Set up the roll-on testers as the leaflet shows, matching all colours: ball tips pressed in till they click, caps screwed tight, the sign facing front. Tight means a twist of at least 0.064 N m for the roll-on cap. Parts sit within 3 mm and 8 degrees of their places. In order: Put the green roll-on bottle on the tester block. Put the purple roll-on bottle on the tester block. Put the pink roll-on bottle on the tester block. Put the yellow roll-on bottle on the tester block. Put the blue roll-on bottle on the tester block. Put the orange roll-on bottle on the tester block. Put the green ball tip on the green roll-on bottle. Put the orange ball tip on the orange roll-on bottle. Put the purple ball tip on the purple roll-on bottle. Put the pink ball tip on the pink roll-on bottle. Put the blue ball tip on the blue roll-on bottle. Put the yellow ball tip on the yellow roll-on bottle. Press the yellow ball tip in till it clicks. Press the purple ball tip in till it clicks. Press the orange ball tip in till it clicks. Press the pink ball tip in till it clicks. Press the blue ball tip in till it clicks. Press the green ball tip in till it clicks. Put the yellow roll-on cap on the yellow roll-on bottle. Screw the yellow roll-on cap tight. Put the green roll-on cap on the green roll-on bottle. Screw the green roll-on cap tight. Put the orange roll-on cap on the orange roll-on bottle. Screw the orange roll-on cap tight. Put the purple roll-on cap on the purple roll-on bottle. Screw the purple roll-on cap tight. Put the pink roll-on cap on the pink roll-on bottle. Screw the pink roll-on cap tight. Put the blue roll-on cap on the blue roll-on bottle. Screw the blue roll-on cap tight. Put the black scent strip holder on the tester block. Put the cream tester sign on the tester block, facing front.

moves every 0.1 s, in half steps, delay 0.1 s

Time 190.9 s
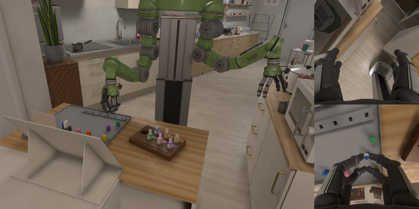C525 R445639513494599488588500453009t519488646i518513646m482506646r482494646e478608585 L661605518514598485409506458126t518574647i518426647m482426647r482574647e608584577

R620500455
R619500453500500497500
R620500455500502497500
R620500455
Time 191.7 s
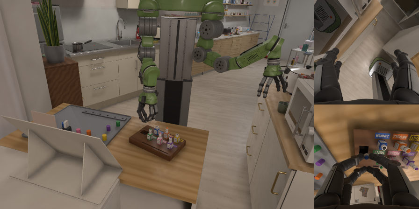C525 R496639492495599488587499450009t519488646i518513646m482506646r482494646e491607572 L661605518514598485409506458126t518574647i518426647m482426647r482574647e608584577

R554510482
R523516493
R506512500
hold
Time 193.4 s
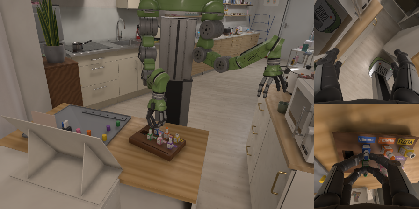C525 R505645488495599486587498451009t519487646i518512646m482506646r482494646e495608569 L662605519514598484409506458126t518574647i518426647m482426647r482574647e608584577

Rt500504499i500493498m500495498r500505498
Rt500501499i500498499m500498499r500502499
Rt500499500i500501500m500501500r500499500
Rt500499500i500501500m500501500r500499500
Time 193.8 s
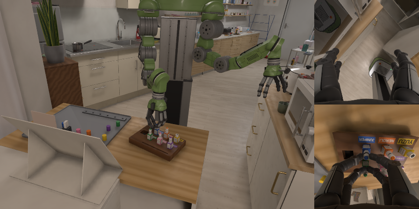C525 R505645488495599486587498451010t519486647i518513646m482507646r482493646e495608569 L661605518514598484409506458126t518574647i518426647m482426647r482574647e608584577

Rt500498500i500502500m500502500r500498500
Rt500497500i500502500m500502500r500498500
Rt500494500i500506500m500507500r500493500
Rt500492500i500509500m500513500r500487500
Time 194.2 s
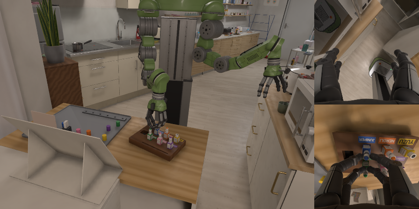C525 R505646488495599486587498451015t519484647i518515646m482509646r482491646e495608569 L661605518514598485409506458126t518574647i518426647m482426647r482574647e608584577

Rt500495500
Rt500498500i500503500m500508500
R499496501r500496500
R499486501
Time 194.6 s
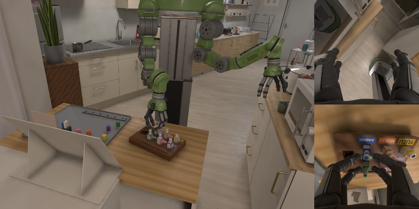C525 R505646488495599486587498451029t519478647i518523646m482521646r482479646e495608569 L661605518514598484409506458126t518574647i518426647m482426647r482574647e608584577

R499470501i500500501
R494452502
R484442506499502501500
R447456515500510503500
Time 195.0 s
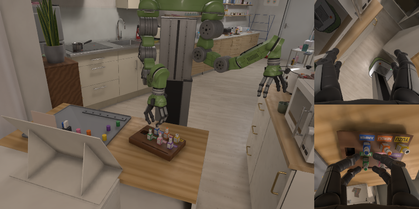C525 R505638488495599486587497450029t519478647i518523647m482521646r482478646e495606568 L661605518514598485409506458126t518574647i518426647m482426647r482574647e608584577

R408480523501516504500
R384494528501518504500
R375500531501520504500
R372500531501520504500
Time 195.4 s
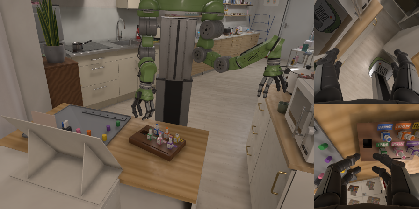C525 R485634493491599487581499441029t519478647i518522647m482522646r482478646e490605570 L661605519514598484409506458126t518574647i518426647m482426647r482574647e608584577

R375500531500520506500
R375498531498522507500
R373498532499522508500
R376500532501520507500
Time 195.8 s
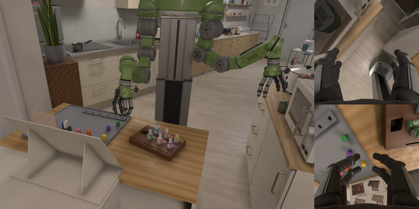C525 R457633499486598488570501429029t519478647i518522647m482522646r482478646e482606574 L661605518514598484409506458126t518574647i518426647m482426647r482574647e608584577

R375500531500520506500
R375498531498520507500
R373498532497520508500
R375498534497522508500
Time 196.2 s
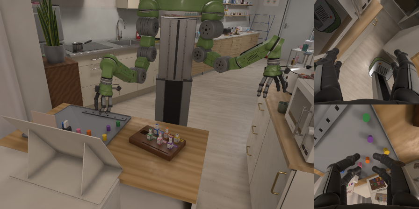C525 R430633506480597490559503419029t519478647i518522647m482522646r482478646e474606575 L661605518514598484409506458126t518574647i518426647m482426647r482574647e608584577

R376498532498522507500
R376498532498520507500
R375498531495520507500
R375498531494520508500
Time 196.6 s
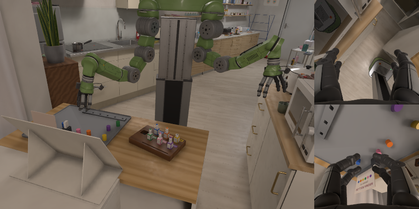C525 R402633513475596492545504411029t519478647i518522647m482522646r482478646e464604573 L661605518514598484409506458126t518574647i518426647m482426647r482574647e608584577

R376498532495520510500
R376496532497520508500
R376496532494520508500
R378500531494520508500
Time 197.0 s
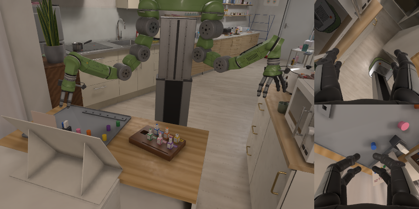C525 R375633520469595493531503405029t519478647i518522647m482522646r482478646e451600571 L661605518514598484409506458126t518574647i518426647m482426647r482574647e608584577

R383508531494518508500
R398530526494516508500
R419556521495514507500
R451572514497508505500
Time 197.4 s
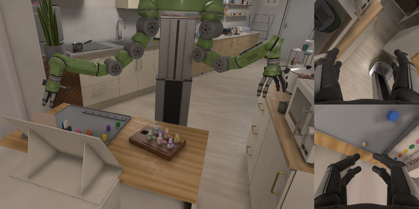C525 R351638526465593494518501402029t519478647i518522647m482522646r482478646e438592571 L661605519514598484409506459126t518574647i518426647m482426647r482574647e608584577

R478576506
R496558501497502503500
R501534499
R503516500
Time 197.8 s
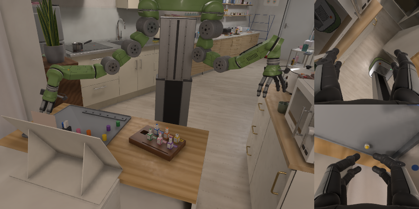C525 R345652527464593495515500401028t519478647i518522647m482522646r482478646e434591571 L661605518514598484409506458126t518574647i518426647m482426647r482574647e608584577

hold
hold
hold
R504504499
R506512498
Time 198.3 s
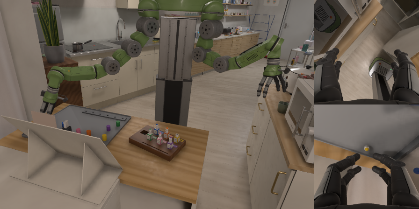C525 R346654527463593494515500401028t519478647i518522647m482522646r482478646e434591571 L661605519514598484409506458126t518574647i518426647m482426647r482574647e608584577

R504522499500498503500
R504528502
R504524502500500500500
R501516501
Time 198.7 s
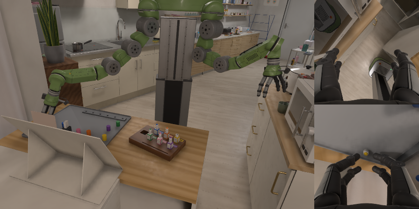C525 R346659526462592494516500401028t519478647i518522647m482522646r482478646e435592571 L661605518514598485409506458126t518574647i518426647m482426647r482574647e608584577

hold
hold
R503500503
hold
Rt500503500i500497500m500498500r500502500
